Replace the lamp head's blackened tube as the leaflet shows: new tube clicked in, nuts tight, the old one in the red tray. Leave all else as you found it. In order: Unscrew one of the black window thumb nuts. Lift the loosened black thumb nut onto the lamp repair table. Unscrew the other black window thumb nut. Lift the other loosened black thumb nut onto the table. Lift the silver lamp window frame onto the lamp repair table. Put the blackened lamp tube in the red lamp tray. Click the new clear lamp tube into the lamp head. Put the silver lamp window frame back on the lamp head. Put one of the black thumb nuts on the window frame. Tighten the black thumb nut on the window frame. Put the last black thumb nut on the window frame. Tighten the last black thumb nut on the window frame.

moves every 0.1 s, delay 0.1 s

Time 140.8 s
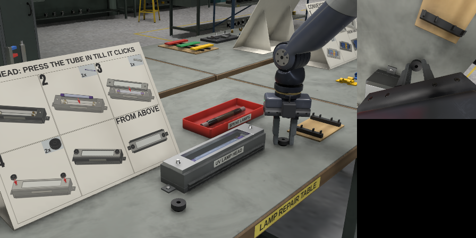C522 R570613493500600500600500490029e603489452

R501479501501491500500
R501476500500492500500
R500473499500492500500
R499472499500491500500
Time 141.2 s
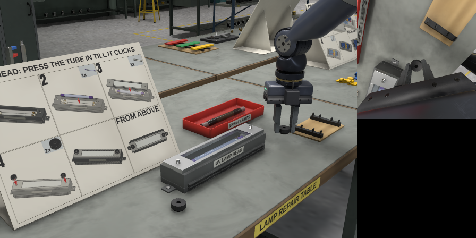C522 R570603494500600500600500503029e608485447

R496474498500491500500
R492477498500491500500
R484484497500491500500
R476492497500491500500
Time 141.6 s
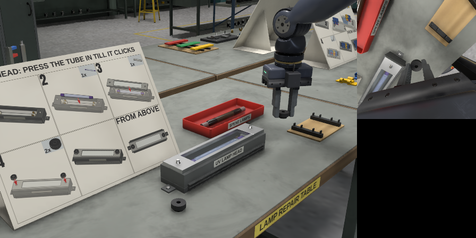C522 R566594493500600500599500517029e610482443

R473497496499491500500
R473499496499492500500
R474500497500492501500
R476500497500491501500
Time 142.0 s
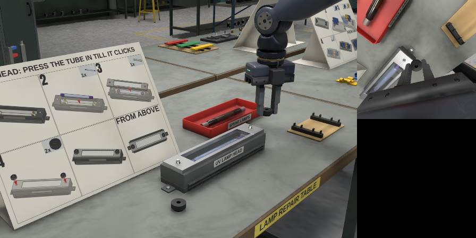C522 R555593492500600500596500529029e604485444

R480503497500491500500
R485506498500491500500
R491509499500491501500
R497510499500492501500
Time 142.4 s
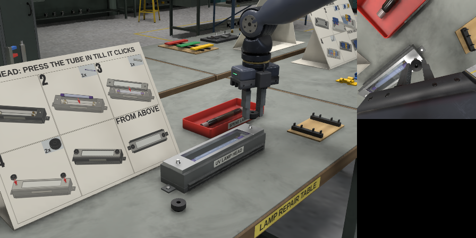C522 R548596491500600500591500542029e599487446

R500508499500492500500
R501506499500492500500
R501503500500495500500
hold
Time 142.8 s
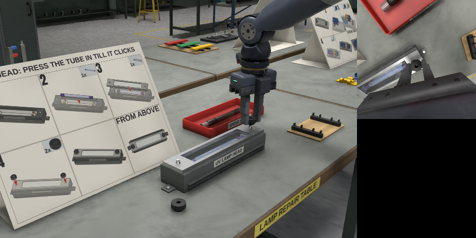C522 R548599491500600500586500551029e598488446

hold
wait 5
R500501500
R500503500
R501503499
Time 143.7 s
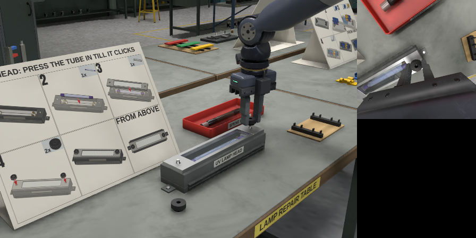C522 R548599491500600500586500551029e597489447

R501503499
R501503499
R501503500
hold
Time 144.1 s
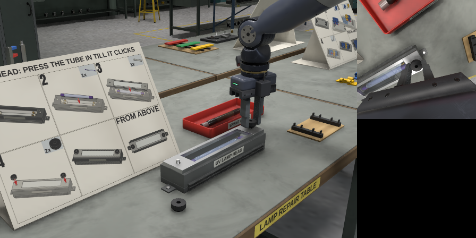C522 R548600491500600500586500551029e597489447

hold
R501502500500522500500
R501502500500545500500
R501502500500554500500
R501502500500555500500
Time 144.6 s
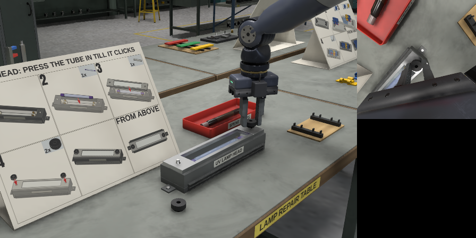C522 R548600491500600500600500502029e597489447

R501502500501555500500
R501502500501555500500
R501502500500555500500
R501502500500555500500
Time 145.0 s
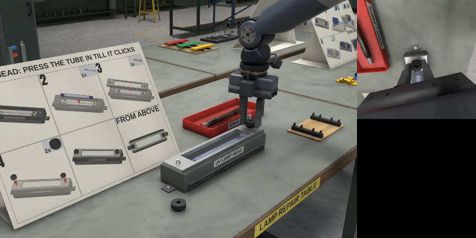C522 R548600491500600500570500428029e597489447

R502502499500554500500
R502502499500555500500
R502502499500556500500
R502501499500555500500
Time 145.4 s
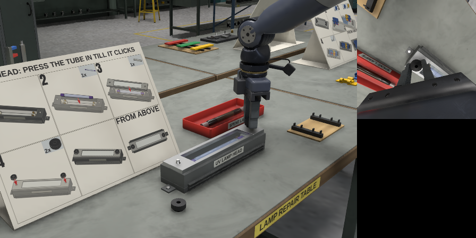C522 R547600491500600500496500400029e597489447

R502501499500554500500
R502501498500555500500
R502501498500555500500
R502501498500555500500
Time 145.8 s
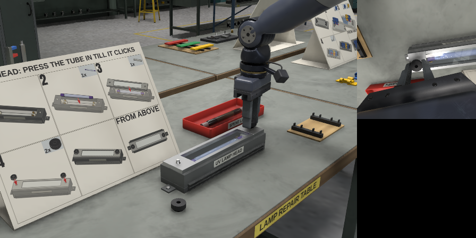C522 R548600491500600500425500434029e597489447

R502501498500555500500
R502501498500554500500
R501501498499554500500
R501501498499555500500
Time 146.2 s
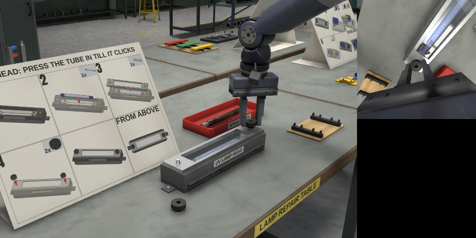C522 R548600491500600500400500509029e597489447

R501501498500555500500
R501501498500556500500
R500501498499555500500
R500501498500555500500
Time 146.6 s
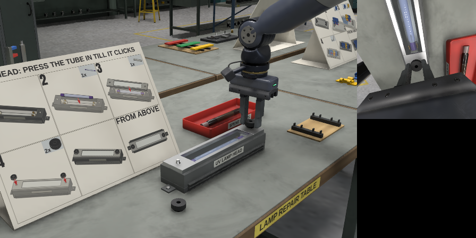C522 R548600491500600500438500579029e597489447

R500501498500555500500
R500501499500555501500
R500501499500554501500
R500501499500551500500
